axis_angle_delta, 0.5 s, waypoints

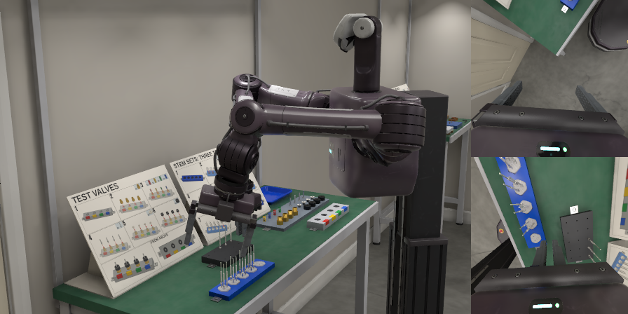R 392 -83 913, 0 0 -100, 71 -71 0, 12. L 500 384 1061, 23 -14 -96, -96 12 -25, 110. Base. Camera 571 1554 1519, -10 -97 -22, -99 10 -2

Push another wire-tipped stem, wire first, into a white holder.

right position: 5.6 -10.6 -0.8; rotation: -0.02 -0.01 1.00 21.4
left position: 0.0 0.0 0.0; rotation: 0.98 0.09 0.16 0.1
base: 0.0 0.0 0.0
